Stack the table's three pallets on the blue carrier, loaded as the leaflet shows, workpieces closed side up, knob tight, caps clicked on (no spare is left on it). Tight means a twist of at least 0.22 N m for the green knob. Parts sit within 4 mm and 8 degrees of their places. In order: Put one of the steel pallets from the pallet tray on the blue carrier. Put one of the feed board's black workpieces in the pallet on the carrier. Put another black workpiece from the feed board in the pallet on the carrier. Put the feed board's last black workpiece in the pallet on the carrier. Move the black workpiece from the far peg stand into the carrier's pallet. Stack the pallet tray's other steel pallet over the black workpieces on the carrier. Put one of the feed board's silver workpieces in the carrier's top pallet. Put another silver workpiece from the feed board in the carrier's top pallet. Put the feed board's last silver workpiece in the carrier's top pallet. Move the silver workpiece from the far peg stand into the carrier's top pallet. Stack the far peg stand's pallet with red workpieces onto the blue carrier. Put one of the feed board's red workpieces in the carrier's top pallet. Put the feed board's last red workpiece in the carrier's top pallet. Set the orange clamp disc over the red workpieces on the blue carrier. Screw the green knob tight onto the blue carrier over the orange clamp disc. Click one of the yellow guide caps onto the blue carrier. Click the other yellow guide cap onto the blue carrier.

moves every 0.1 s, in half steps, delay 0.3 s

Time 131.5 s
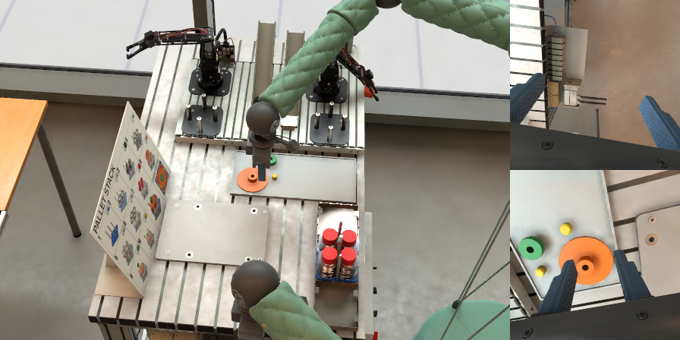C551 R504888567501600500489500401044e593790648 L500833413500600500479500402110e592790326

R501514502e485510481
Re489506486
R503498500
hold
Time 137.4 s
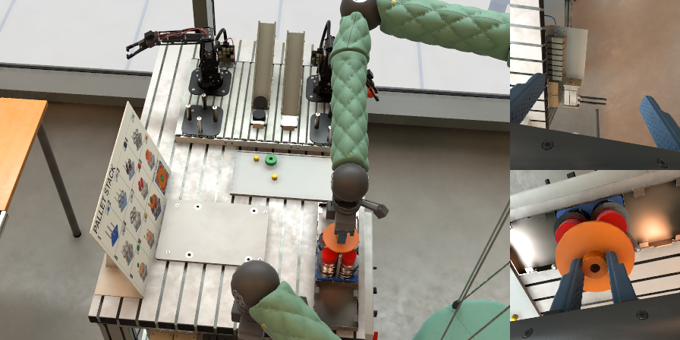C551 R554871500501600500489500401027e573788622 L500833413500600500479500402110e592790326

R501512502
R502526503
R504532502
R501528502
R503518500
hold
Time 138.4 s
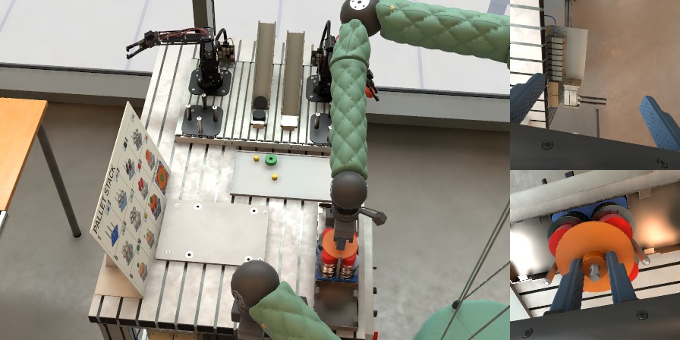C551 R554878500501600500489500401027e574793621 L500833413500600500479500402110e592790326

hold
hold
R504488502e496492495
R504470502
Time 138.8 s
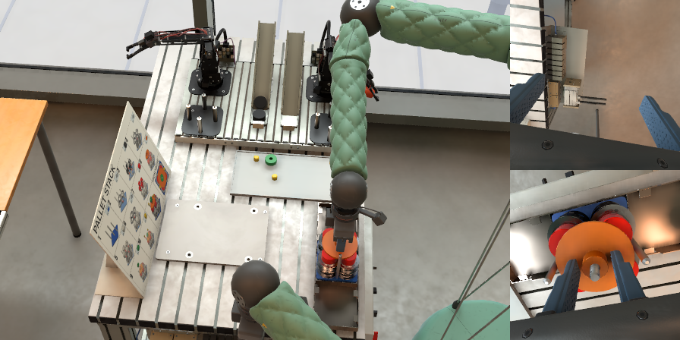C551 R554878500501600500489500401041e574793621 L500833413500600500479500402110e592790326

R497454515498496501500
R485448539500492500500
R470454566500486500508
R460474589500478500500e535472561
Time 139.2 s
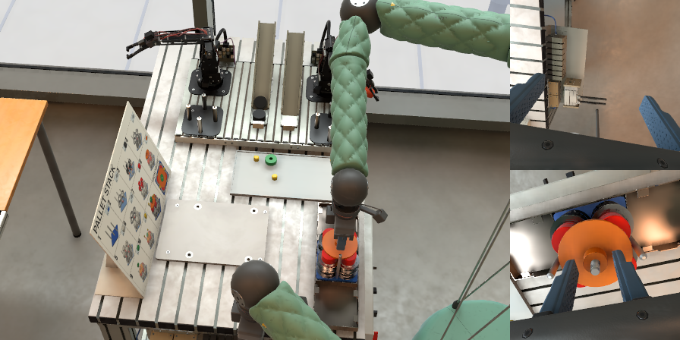C551 R554874501501600500490500401041e573790622 L500833413500600500479500402110e592790326

R456498600500474500500e538482559
R453506603500474500500e541488559
R452514604501474502500
R455522601501474502500
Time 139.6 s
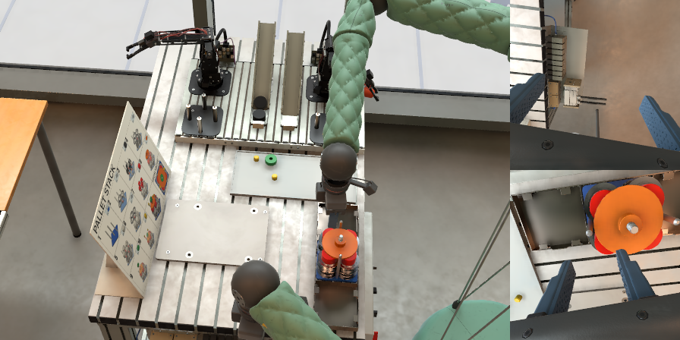C551 R547867516500600500502500400049e579784632 L500833413500600500479500402110e592790326

R455530601500474500500
R455532601500474500500e533506535
R456532600501474502500
R457530597501474502500
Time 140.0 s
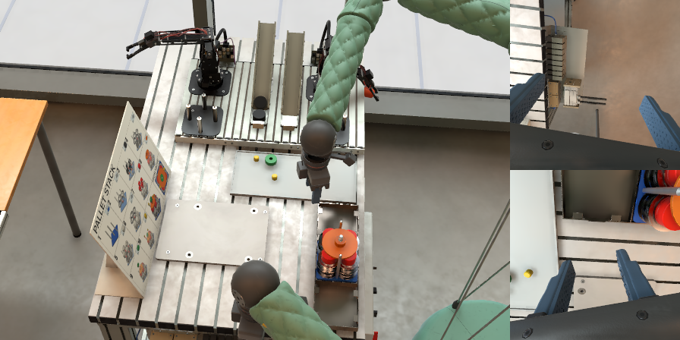C551 R535872540500600500524500403049e591783648 L500833413500600500479500402110e592790326

R457532597500474500500
R454530597500476500500e518508516
R455530598501474502500
R455530601501474502500
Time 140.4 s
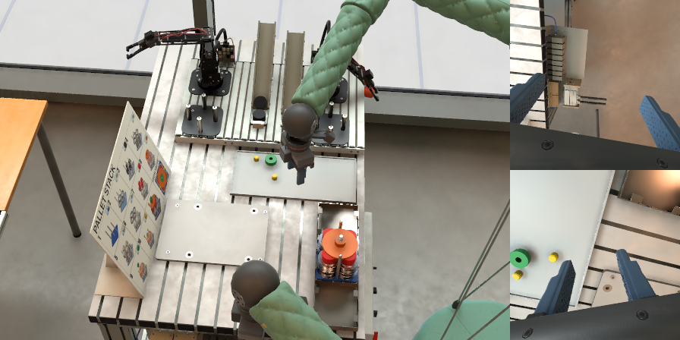C551 R525880560500600500542500409049e599784656 L500833413500600500479500402110e592790326

R461538594500476500500
R466546580500480500500
R476548557501486502500e497526492
R489540529e490524487
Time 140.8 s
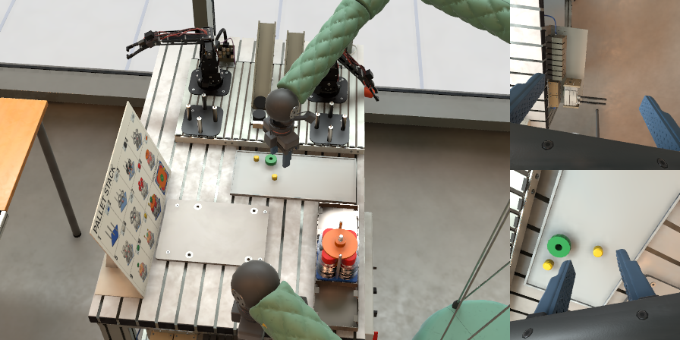C551 R517886578500600500556500417049e603785659 L500833413500600500479500402110e592790326

R498524507e486516485
hold
hold
hold
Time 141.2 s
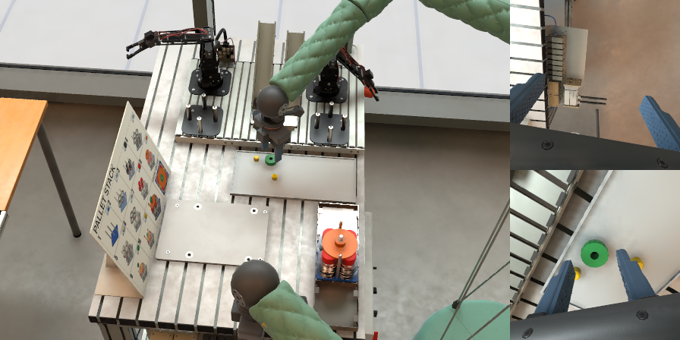C551 R512896588500600501563500422049e604789659 L500833413500600500479500402110e593790326

hold
R501510502
R501522502
R501526502
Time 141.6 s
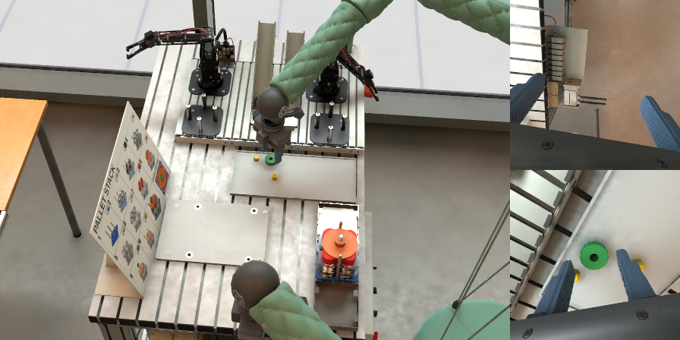C551 R512896588500600501563501422049e604789659 L500833413500600500479500402110e592790326

R501522502
hold
R504502502
hold
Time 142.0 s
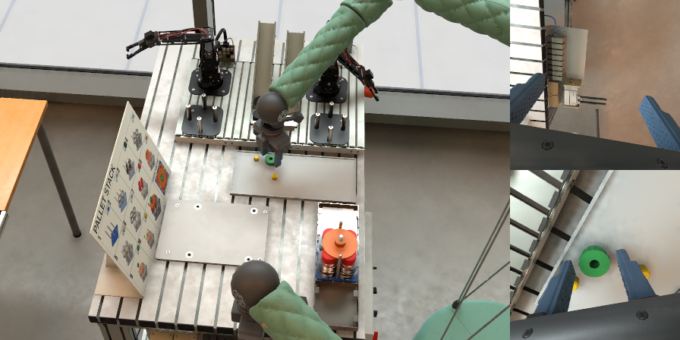C551 R512901588500600501563501422049e603792659 L500833413500600500479500402110e592790326

R503498500498500501460
R503498500498500501460
R503498500500500500460
R501498502500500500490
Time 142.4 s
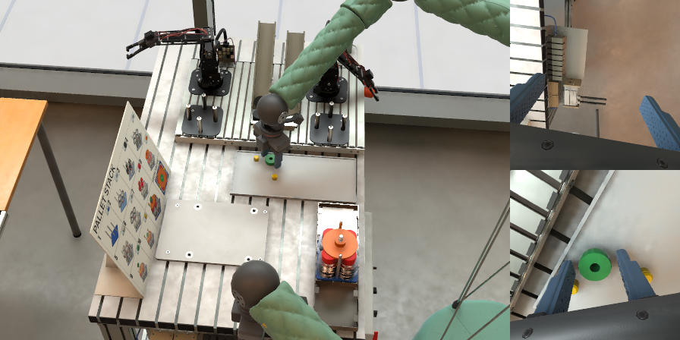C551 R512902588500600501563501422049e603792658 L500833413500600500479500402110e592790326

R501498502500500500490
R501498502500500500490
R503498500
hold
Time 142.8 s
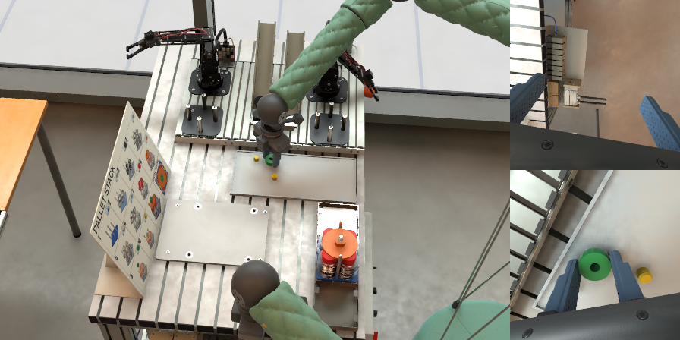C551 R512902588500600500563500422035e603793658 L500833413500600500479500402110e592790326

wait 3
R502480503
R503458500e492484496
R507432489500496500500e496472501
R515418473500488500500e490464497
R524432456500476500500
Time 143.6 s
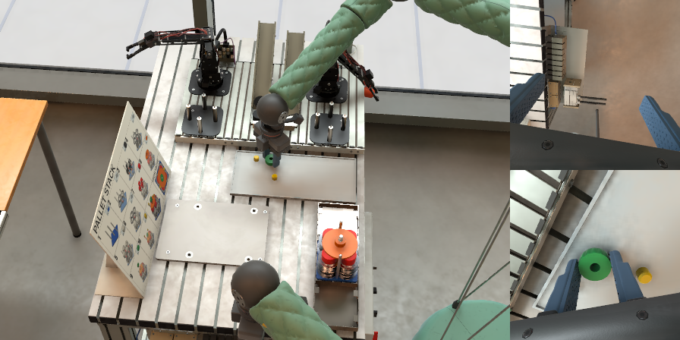C551 R512901588500600501563500422035e604792659 L500833413500600500479500402110e592790326

R530452444500466500500
R532470440499462498500
R530474438499460498500
R532476437500460500500
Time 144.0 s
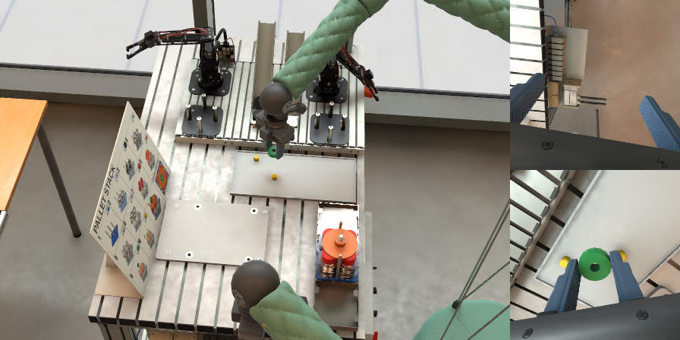C551 R516886581499600501572501431035e604784660 L501833413500600500479500402110e593790326

R535474435500460500500e469488473
R535476437500462500500
R535474437500460500500
R535476437500460500500
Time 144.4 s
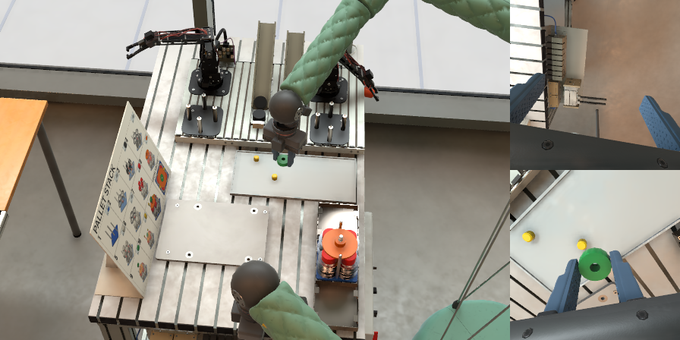C551 R521881569500600500587501451035e601782658 L500833413500600500479500402110e592790326

R534476436500460500500
R534474436500460500500
R535472437500460500500e467488465
R535474437499462498500e466488463 Le489500509
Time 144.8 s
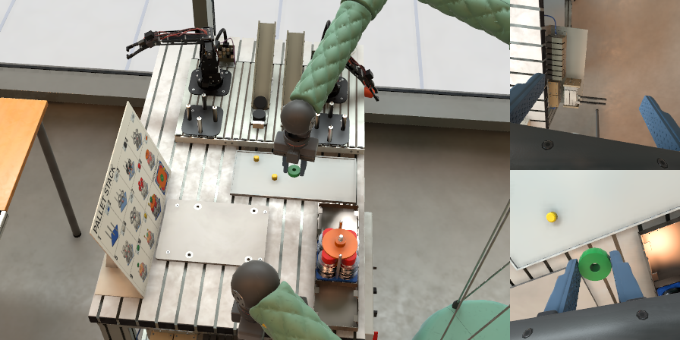C551 R529876554499600500598501482035e595779652 L500833413500600500479500402110e592791326

R534476436499462498500
R535480435500460500500
R532474434500460500500
R535480435500460500500
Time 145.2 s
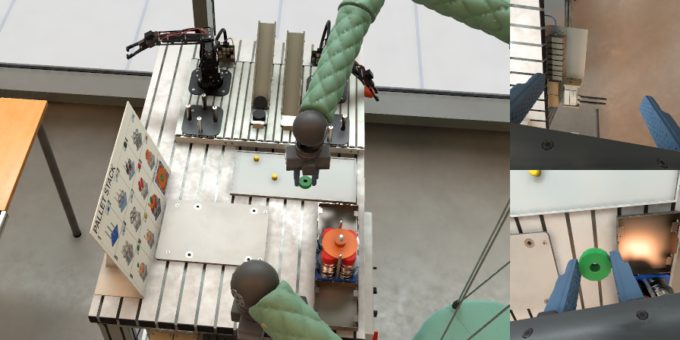C551 R534871542499600500600501507035e591776648 L500833413500600500479500402110e592789326

R535484437500460500500e464496454
R534486436500460500500e462496448
R534490433500460500500e462498448
R534494433498462501500e463504443
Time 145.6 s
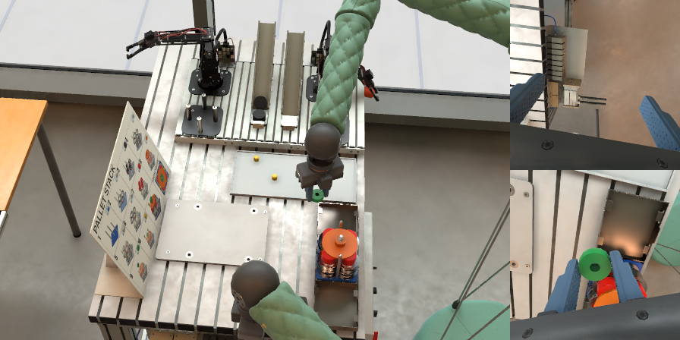C551 R542867526499600501592500539035e583774638 L500833413500600500479500402110e592790326

R535498435497462500500
R534498436499462498500
R531500443500466500500
R522506460500478500500
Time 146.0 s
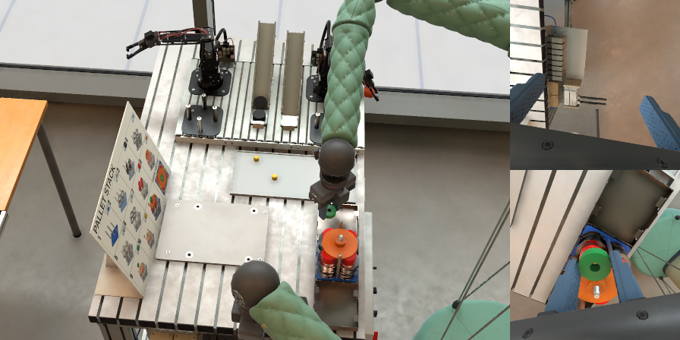C551 R549866512499600500577501564035e576773628 L500833413500600500479500402110e592790326

R515512481500490500500
R508508494500496500500
hold
hold
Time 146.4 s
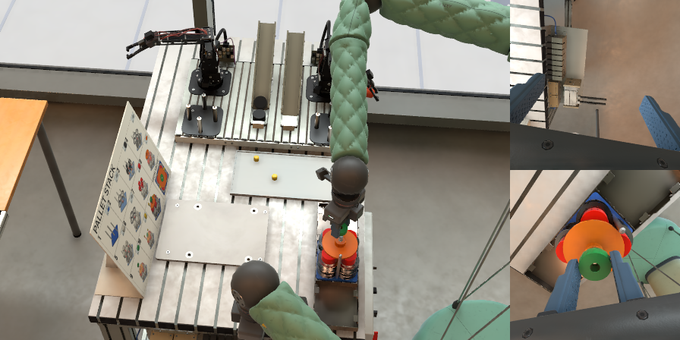C551 R554867502500600500563500578035e572774621 L500833413500600500479500402110e592790326

hold
R503498500
hold
hold
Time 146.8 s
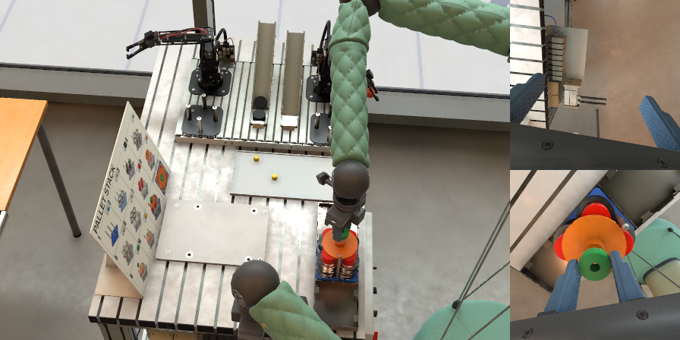C551 R554868501500600500561500579035e571775620 L500833413500600500479500402110e592790326

R501500502
R503502500
R503508500
R503512500
R501510502
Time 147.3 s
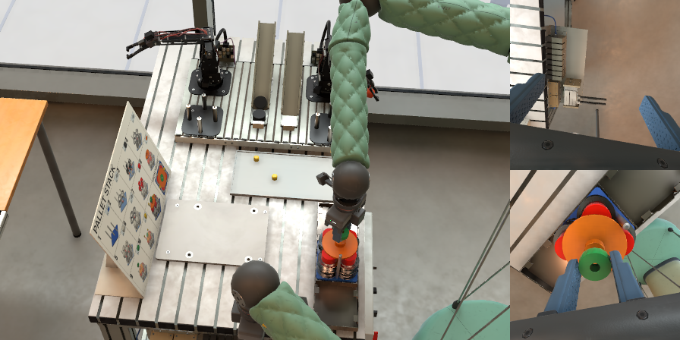C551 R554869501500600500561500579035e571775619 L500833413500600500479500402110e592790326

hold
hold
hold
R503502500
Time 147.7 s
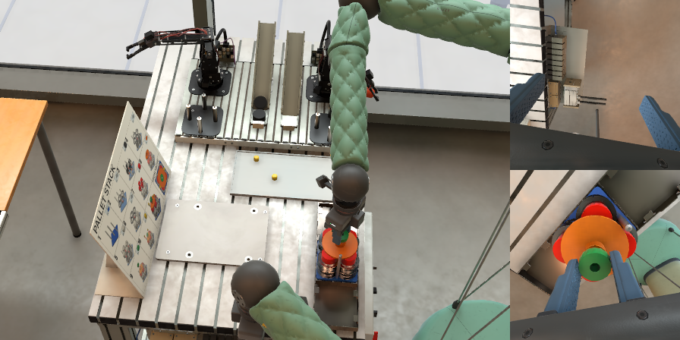C551 R554871500500600500561500579035e571777619 L500833413500600500479500402110e592790326

R503506500498502501500
R503504500498516501500
R501500502500536500500e497508492
R503500500500568500500
R503500500500598500500
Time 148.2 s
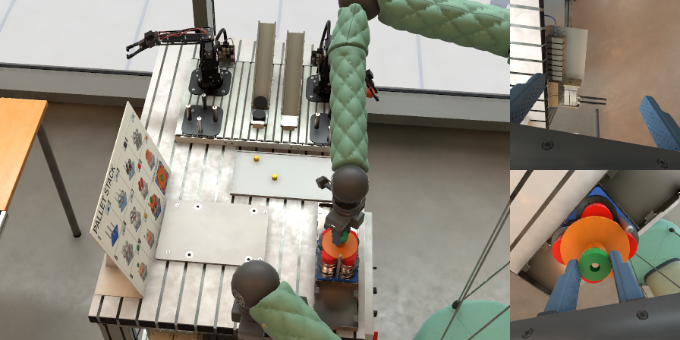C551 R554872500500600500562500579035e571777619 L500833413500600500479500402110e592790326

R503500500500612500500e503536500
R503500500500612500500
R503500500500616500500e503534500
R503500500500614500500
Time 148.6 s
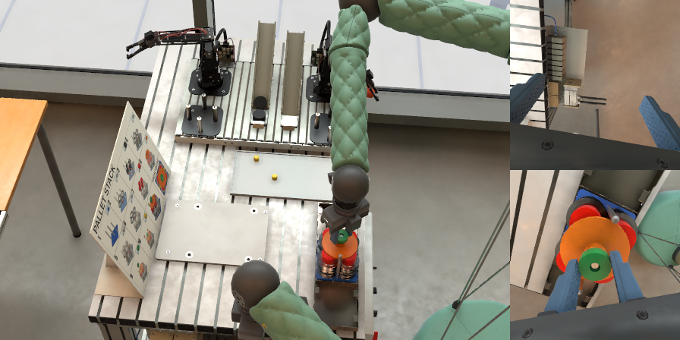C551 R554872500500600500591500542035e572780620 L500833413500600500479500402110e592790326

R503500500500614500500e503536498
R503500500498616501500
R503500500498614501500e506536501
R501500502500614500500
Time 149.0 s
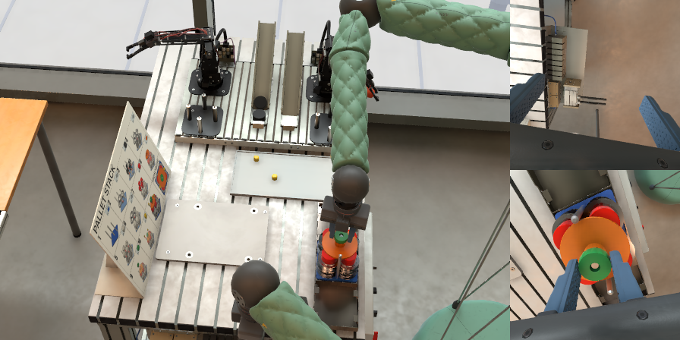C551 R554872500500600501588501453035e573788622 L500833413500600500479500402110e592790326

R501500502500612500500
R501500502498616501500e508540501
R503500500498616501500
R503500500500616500500
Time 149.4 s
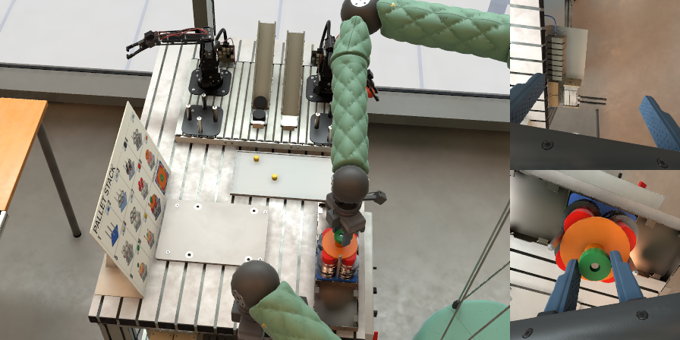C551 R554872500500600501535501406035e574793622 L500833413500600500479500402110e592790326

R503500500498614501500e509542498
R503498500498612501500
R503498500500612500500
R503498500498606501500e510540497
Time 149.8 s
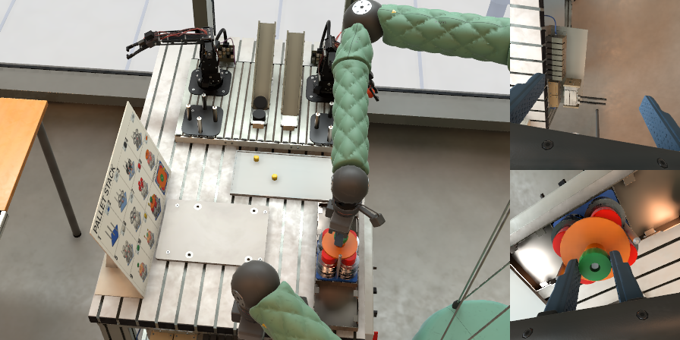C551 R554872500500600500453501412035e577801623 L500833413500600500479500402110e592790326

R503498500498568501500
hold
hold
hold
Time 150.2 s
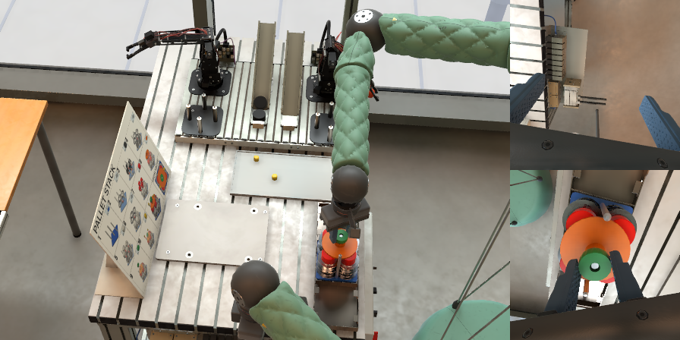C551 R554872501500600500402500479035e579809624 L500833413500600500479500402110e592790326

R503498500500500500514
R503498500500500500510
hold
hold
hold
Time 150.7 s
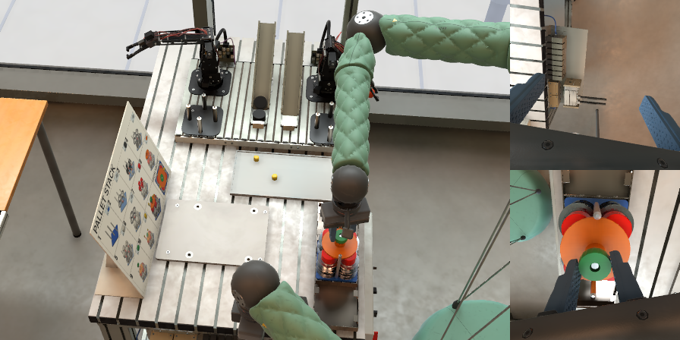C551 R554872501501600500401501483038e579810624 L500833413500600500479500402110e592790326

hold
R501498502498476501500
R501498502498434501500
R502498503500406500500e487468493
R503496500500394500500
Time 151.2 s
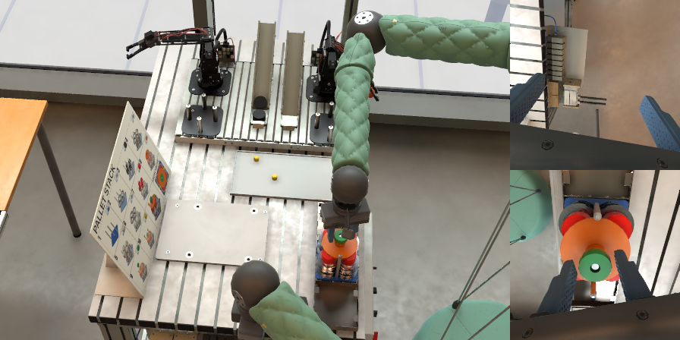C551 R554872501500600500401500483045e579810624 L500833413500600500479500402110e592790326

R503496500500390500500e485464491
R503496500500390500500
R501496502500392500500e487468490
R501498502500390500500
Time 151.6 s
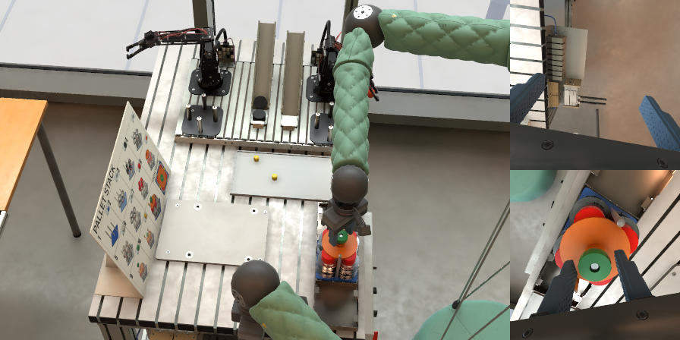C551 R554873500500600500435500424045e577802624 L500833413500600500479500402110e592790326

R502498503500390500500e487464490
R504498502500392500500
R503496500500392500500
R503496500500394500500e490474490
